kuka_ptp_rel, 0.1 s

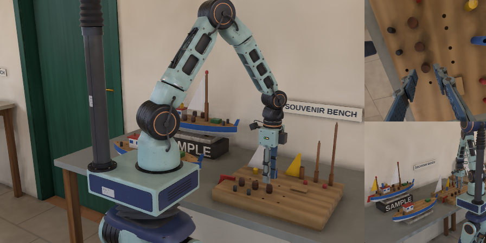R joints 29 28 -5 119 4 33 -127, 380 -224 69, 0 1 -100, 100 0 0, 39. Torso joints 445. Base. Camera -812 -680 609, 79 55 -26, 57 -82 -1

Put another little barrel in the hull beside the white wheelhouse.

PTP_REL {A1 0.10, A2 0.25, A3 0.05, A4 0.02, A5 0.02, A6 -0.29, A7 -0.08}
